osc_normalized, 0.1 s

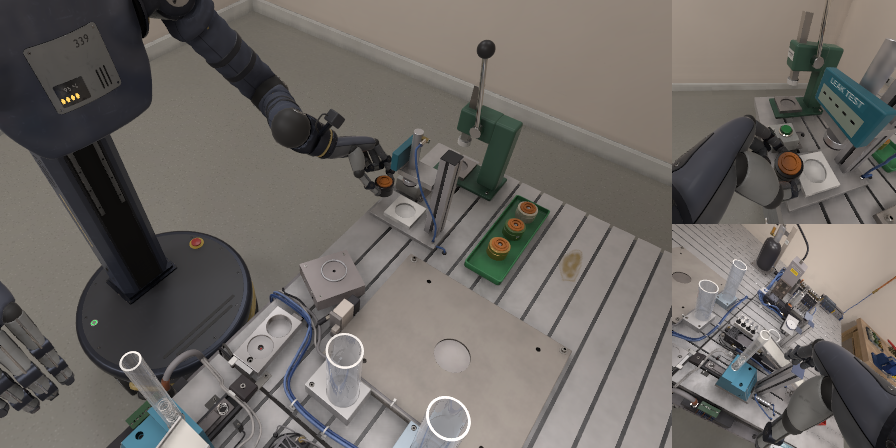R 535 -304 295, 0 0 -100, 100 0 0, 96, tips 15 -12 123, 21 106 124, 4 106 125, -13 107 122, -28 104 102. L 545 320 50, 71 0 -71, 0 -100 0, 21, tips 15 -21 124, 16 -69 125, 7 -45 62, -10 -43 55, -22 -42 51. Camera 902 -278 722, -41 51 -76, 78 63 1

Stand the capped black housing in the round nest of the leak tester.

[0.000, 0.000, 0.000, 0.000, 0.000, 0.000, -1.00, 0.000, 0.000, 0.000, 0.000, 0.000, 0.000, 0.000, 0.000, 0.000, 0.000, 0.000, 0.000, 0.000, 0.000, 0.000, 0.050, 0.002, -0.007, 0.000, 0.000, 0.000, 0.88, 0.000, 0.000, 0.000, 0.000, 0.000, 0.000, 0.000, 0.000, 0.000, 0.000, 0.000, 0.000, 0.000, 0.000, 0.000]
